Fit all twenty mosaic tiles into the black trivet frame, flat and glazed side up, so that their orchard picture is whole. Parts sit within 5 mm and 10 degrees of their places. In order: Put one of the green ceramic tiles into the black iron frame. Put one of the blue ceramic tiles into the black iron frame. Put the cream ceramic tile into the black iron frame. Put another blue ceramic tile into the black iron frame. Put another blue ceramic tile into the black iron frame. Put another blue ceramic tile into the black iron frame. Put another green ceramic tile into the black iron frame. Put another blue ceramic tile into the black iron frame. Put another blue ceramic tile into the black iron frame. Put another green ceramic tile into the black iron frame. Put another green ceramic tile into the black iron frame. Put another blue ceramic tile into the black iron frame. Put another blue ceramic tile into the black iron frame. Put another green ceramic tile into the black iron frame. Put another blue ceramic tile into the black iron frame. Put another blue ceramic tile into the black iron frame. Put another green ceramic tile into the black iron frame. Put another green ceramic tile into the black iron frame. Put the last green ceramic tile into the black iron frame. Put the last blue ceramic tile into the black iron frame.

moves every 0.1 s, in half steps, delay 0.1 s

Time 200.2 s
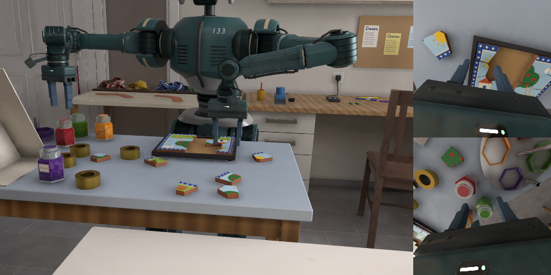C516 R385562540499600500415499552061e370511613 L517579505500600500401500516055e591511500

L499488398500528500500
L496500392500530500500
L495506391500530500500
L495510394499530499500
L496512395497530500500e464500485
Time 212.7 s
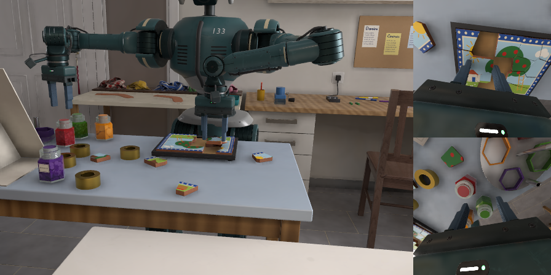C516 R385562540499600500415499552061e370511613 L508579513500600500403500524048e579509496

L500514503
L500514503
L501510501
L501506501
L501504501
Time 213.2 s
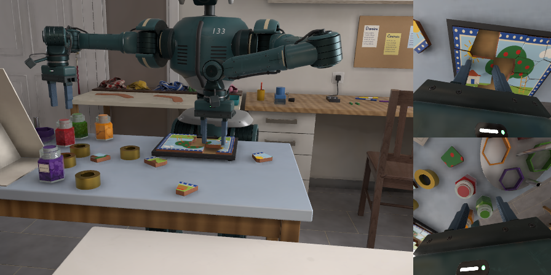C516 R385562540499600500415499552061e370511613 L508582514500600500403500524048e578511495

L501502501
hold
hold
hold
L500500500500500500518
hold
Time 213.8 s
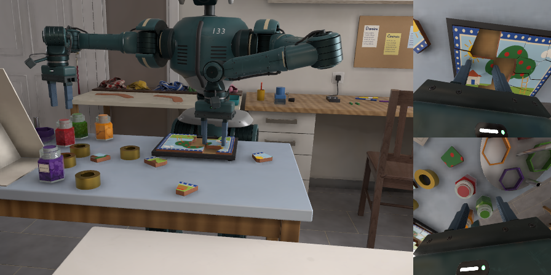C516 R385562540499600500415499552061e370511613 L508582514500600500403500524048e579511496

hold
hold
L501494499
L503482497
L519472490500494500500
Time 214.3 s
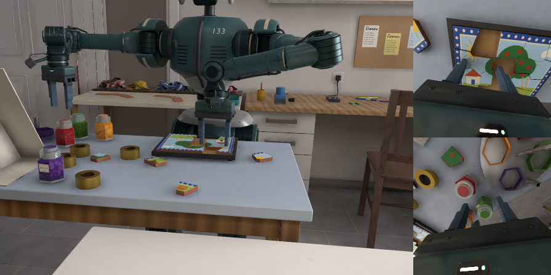C516 R385562540499600500415499552061e370511613 L508582514500600500403500524066e579511496

L547468477500484500500
L574476465500476500500
L591494459500472500500
L597510457500470500500
L593518455500470500500e585504562
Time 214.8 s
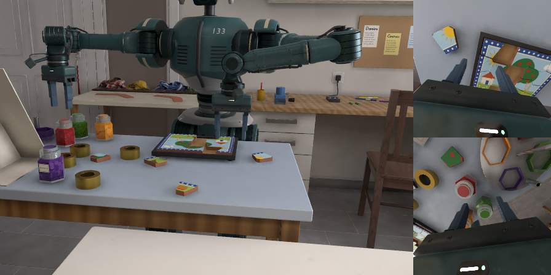C516 R385562540499600500415499552061e370511613 L523576507500600500400500508066e596509503

L581518461501474499500
L567514469501478499500
L546510481499484499500
L524506488499492499500
L509504495
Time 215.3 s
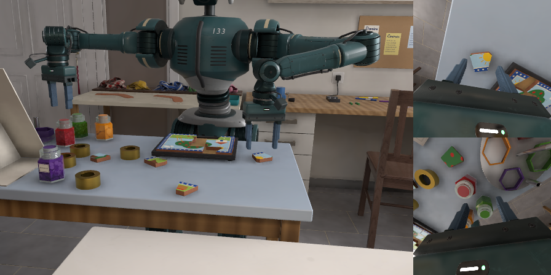C516 R385562540499600500415499552061e370511613 L543580498500600500401500486066e613510517

hold
hold
L500500500
hold
L500504500
L499510501
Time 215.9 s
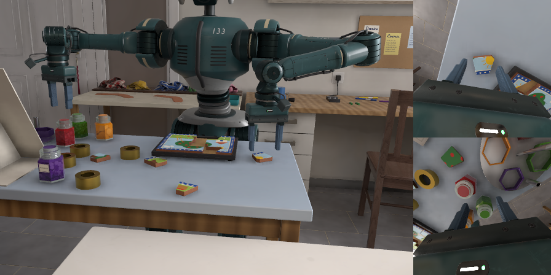C516 R385562540499600500415499552061e370511613 L544581497500600500401500485066e614511518

L499516501
L499522501
L499524501
L499518501
hold
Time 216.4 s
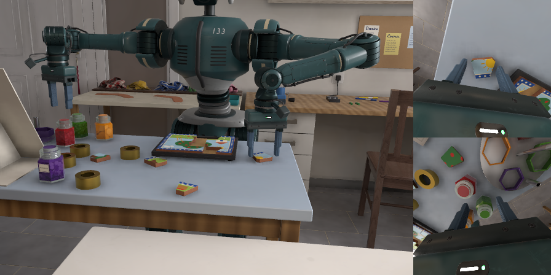C516 R385562540499600500415499552061e370511613 L544586498500600500401500485066e613512517

L500502500
hold
hold
L500500500500498500481
hold
hold
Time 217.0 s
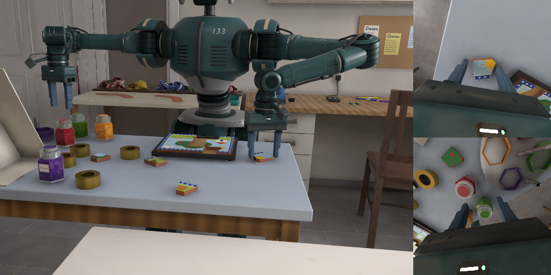C516 R385562540499600500415499552061e370511613 L543586498500600500401500484058e613513517

hold
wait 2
L499492499500498500494
L497478500500494500500
L486464503500474500500
L470458507500444500500
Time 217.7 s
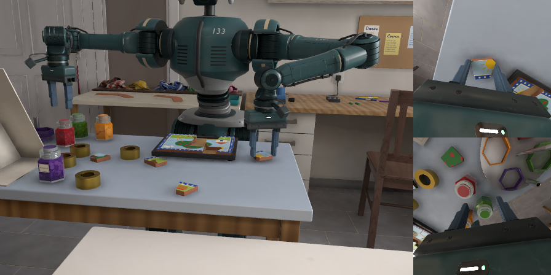C516 R385562540499600500415499552061e370511613 L543584497500600500402500482050e613512517

L459460509500420500500e471482473
L452472510500406500500e465484467
L447484509500400500500e455490462
L446492507500398500500
L445494509500396500500
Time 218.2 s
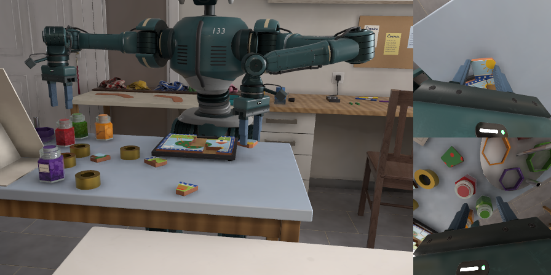C516 R385562540499600500415499552061e370510613 L532576500500600500438500421050e605509509

L447498512499396501500
L447500512499396501500e452498471
L449502513500398500500
L450504512500398500500
L450506512499398501500
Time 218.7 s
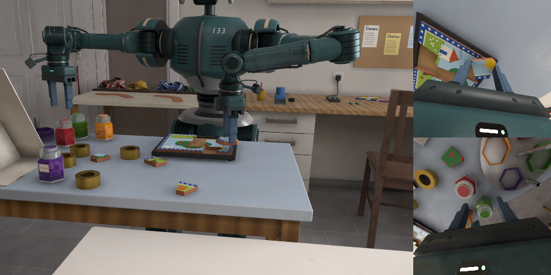C516 R385562540499600500415499552061e370510613 L518575503501600500529500404050e591509501

L455506510499408501500
L463510508501426501500e462506487
L474510505501450501500e475504491
L486508503500474500500e486504494
L496506501500490500500e492504497
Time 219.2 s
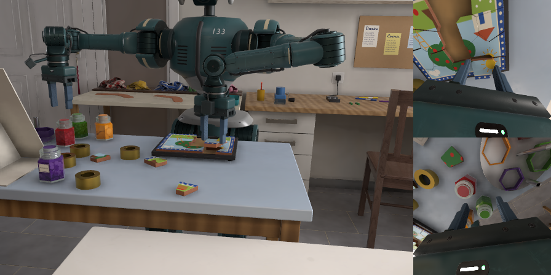C516 R385562540499600500415499552061e370511613 L507577506500600500586500449050e580511496

L499504501500496500500e497500500
hold
hold
hold
L500502497
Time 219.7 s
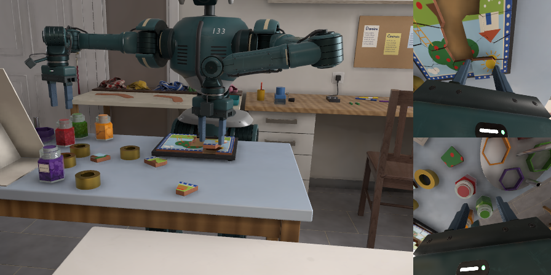C516 R385562540499600500415499552061e370511613 L506578506500600500589500454050e579511496

L500506497
L499510499
L500514500
L500514500
L500510500
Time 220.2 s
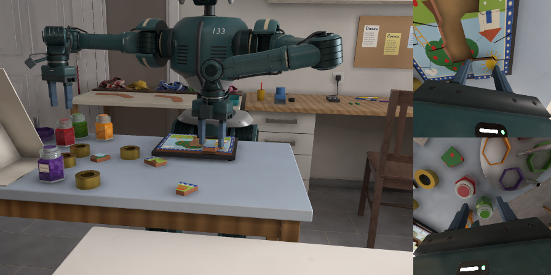C516 R385562540499600500415499552061e370511613 L506581506500600500589500454050e579512496

L500506500
L501504499
hold
L501502501
hold
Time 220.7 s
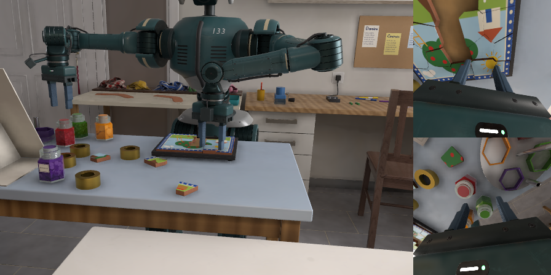C516 R385562540499600500415499552061e370511613 L506582506500600500589500454050e579513496

L500500500
L500498500500500500515
hold
L500500500
hold
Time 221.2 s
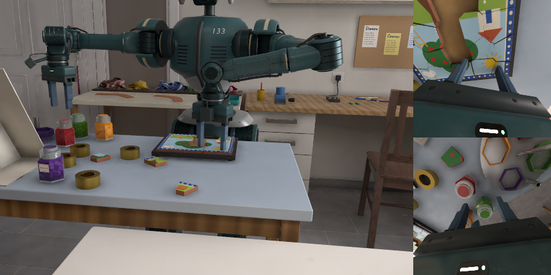C516 R385562540499600500415499552061e370511613 L506582506500600500589500454065e579513496

L500498500
L496488499
L489474494500502500500
L461470479500512500500
L429472466500522500500
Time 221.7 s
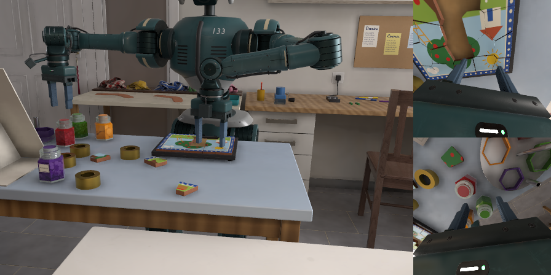C516 R385562540499600500415499552061e370511613 L504579505500600500588500452065e578512496

L406486454500526500500
L399502450499528501500
L399516450499530501500
L403520451499530501500
L420518457500524500500
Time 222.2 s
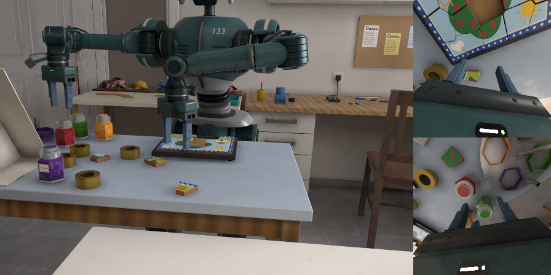C516 R385562540499600500415499552061e370511613 L479578493500600500573500431065e556512492

L440512466499518501500
L464508480499510501500
L482506490499506501500
L493504496
hold
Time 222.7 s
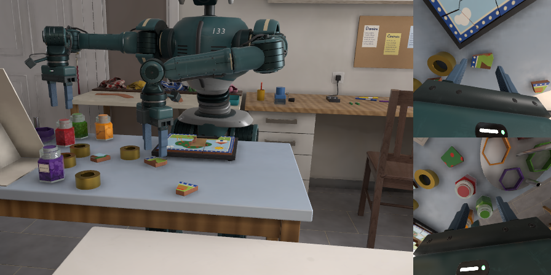C516 R385562540499600500415499552061e370511613 L467580486500600500564500423065e541515494

hold
L500508500
L501514501
L501522501
L500524500
L500520500
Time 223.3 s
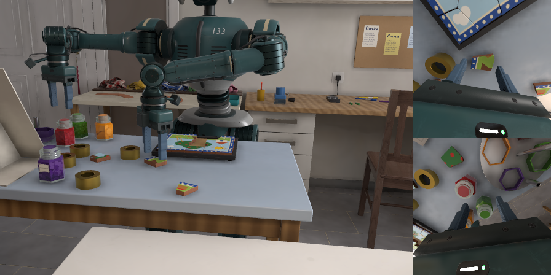C516 R385562540499600500415499552061e370511613 L467583487500600500564500423065e541517494

L500514500
hold
hold
hold
L500500500500500500481
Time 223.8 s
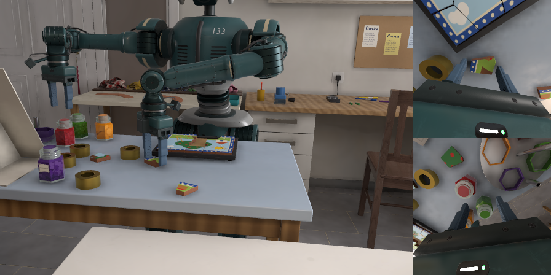C516 R385562540499600500415499552061e370511613 L467587487500600500564500423065e540518494

hold
hold
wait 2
L500500500500500500494
L500492500
L503476503
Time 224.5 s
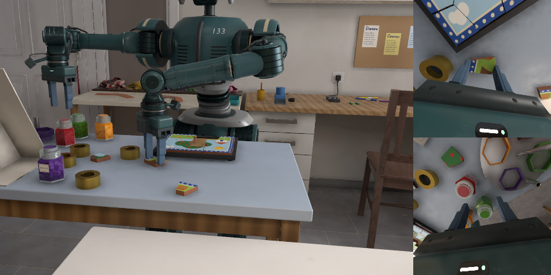C516 R385562540499600500415499552061e370511613 L467587487500600500564500423050e540518494

L512458519500510500500
L530442546500522500500
L548446573500534500500e550462491
Re500496500 L560468592501544499500e554470495
L566490603501548499500
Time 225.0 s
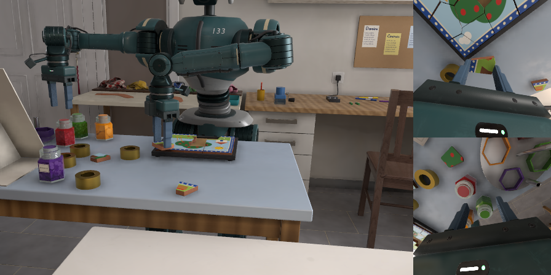C516 R385562540499600500415499552061e370510613 L473576496500600499552500414050e548512493

L564504607501550499500
L564510607501550499500
L566514606501550499500
L559514596501544499500
L548512579501536499500
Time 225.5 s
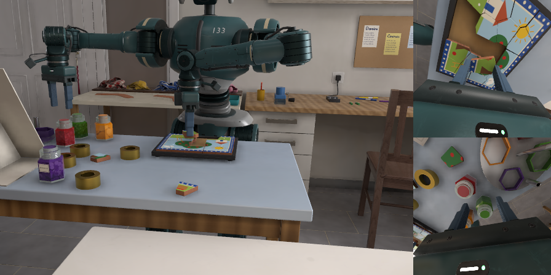C516 R385562540499600500415499552061e370510613 L491576523500600499508499400050e558510492

L534510556501524499500
L518508530501512499500
L507506513501506499500
hold
L501500501
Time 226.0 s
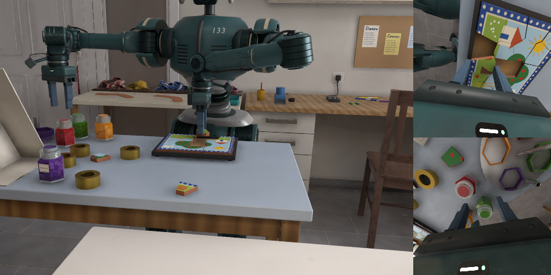C516 R385562540499600500415499552061e370510613 L499578536501600500488500401050e558512492

hold
hold
L499504499
L499508499499498501500
L500512500
L500516503
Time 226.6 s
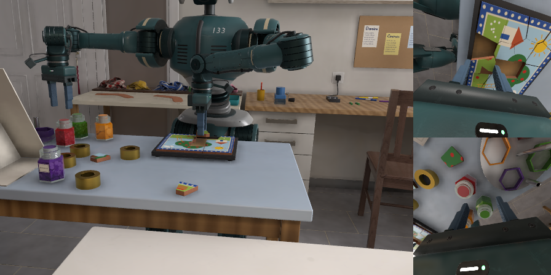C516 R385562540499600500415499552061e370510613 L499579536500600500489500401050e558513492

L499518501
L499514501e494502500
L499510501
L499508501
hold
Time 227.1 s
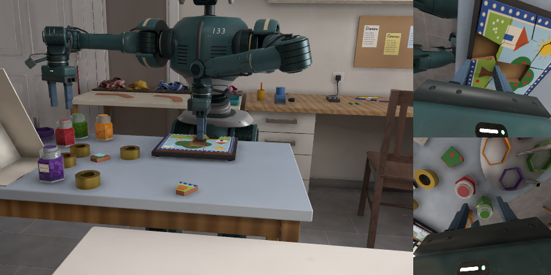C516 R385562540499600500415499552061e370510613 L499583536500600499489499401050e557514492

hold
hold
L500500500500500500514
L500500500500500500509
hold
hold
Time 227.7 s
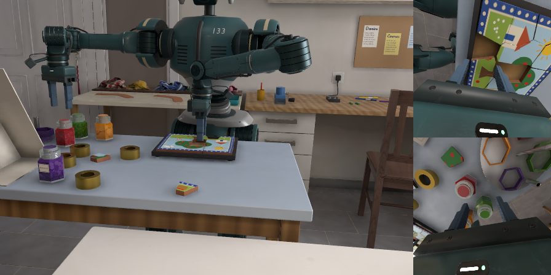C516 R385562540499600500415499552061e370510613 L499583536500600499489499401059e557515492

L500494497
L499480493
L498466472500502500500
L495458441501508499500
L493464409501510499500
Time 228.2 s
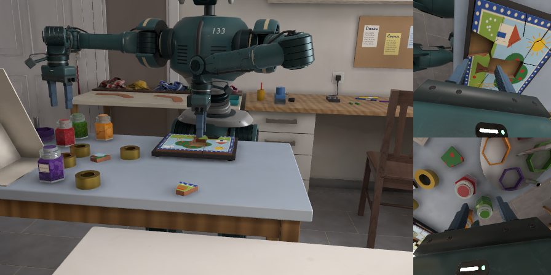C516 R385562540499600500415499552061e370510613 L498578532500600499488499401059e559512492

L491482389500512500500
L488498381500514500500
L488504378500514500500
L490506380499512501500
L488508378499512501500e497500500
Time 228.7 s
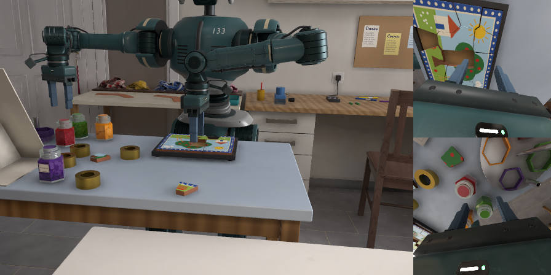C516 R385562540499600500415499552061e370510613 L495575502501600501476501403059e568509493

Re500500500 L488510378499514501500
L490508382499514499500
L491508384497514500500
L490512382499514501500
L491512384499514501500
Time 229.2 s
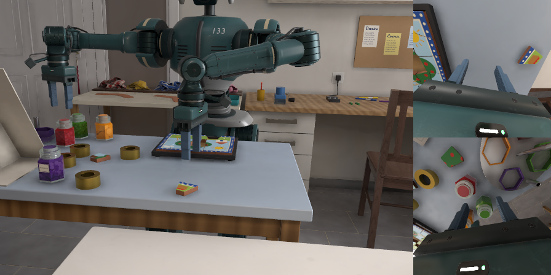C516 R385562540499600500415499552061e370510613 L493578469500600500464500407059e563510493

L492510388499514499500
L492510399499512499500
L490510418499508501500
L493508443497506500500
L495504469497504500500
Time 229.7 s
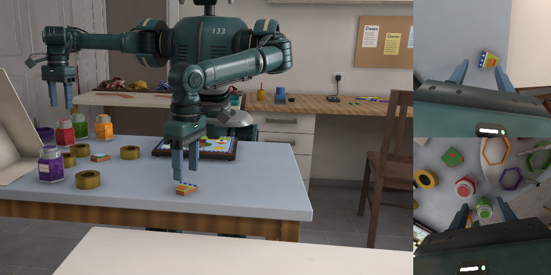C516 R385562540499600500415499552061e370510613 L491580443500600501455501411059e546515493

L497502486
hold
hold
hold
hold
L499506501
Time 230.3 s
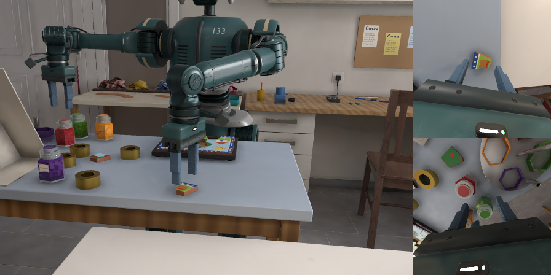C516 R385562540499600500415499552061e370510613 L490580440500600500454500411059e541516494

L497514503
L497522503
L499524501
L500520500
L500514500
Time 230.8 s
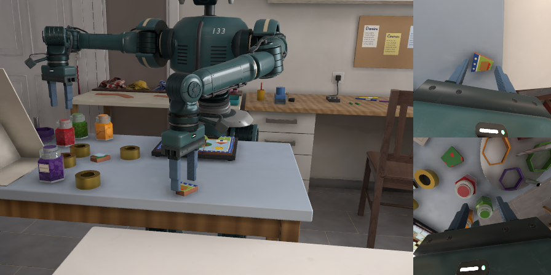C516 R385562540499600500415499552061e370510613 L490585441500600500454500411059e540519494

hold
hold
hold
L500500500500500500481
hold
hold
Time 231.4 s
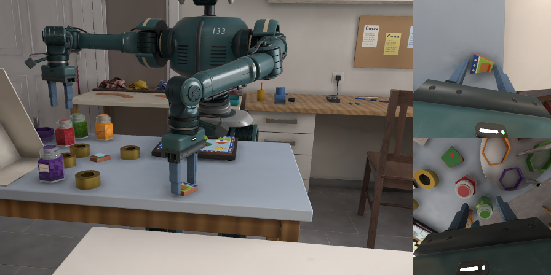C516 R385562540499600500415499552061e370510613 L490586441500600500454500411054e540520495

hold
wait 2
L501492501500500500494
L501480504
L502464520500498500500
L506452550500494500500
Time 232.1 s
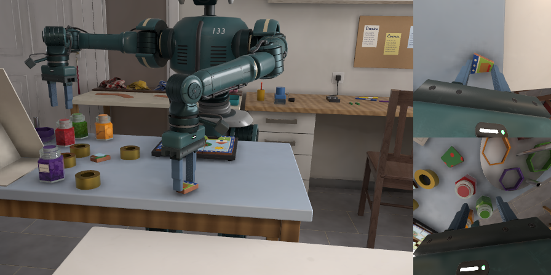C516 R385562540499600500415499552061e370510613 L490584441500600500454500411044e541518494

L514452575500492500500
L521466599501490501500
L525480612503488500500
L525490618503486500500
L523496619501486499500
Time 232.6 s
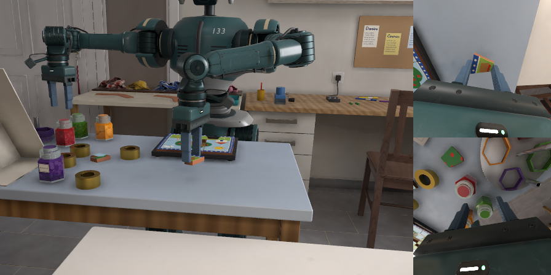C516 R385562540499600500415499552061e370510613 L494575462500600499461499408044e562511493

L522504623501488499500
L523508625503488500500
L523508622503486500500e525494506
L522508618501486499500
L520508616501486499500
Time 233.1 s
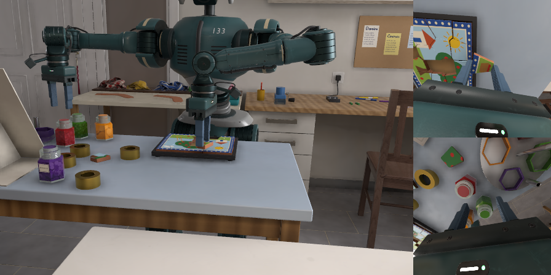C516 R385562540499600500415499552061e370510613 L500575495500600499473499404044e574509494

L520510616503488500500
L520510616503488500500
L519510609501488499500e477506494
L515506591500490500500e469500494
L513502568500492500500e473506495
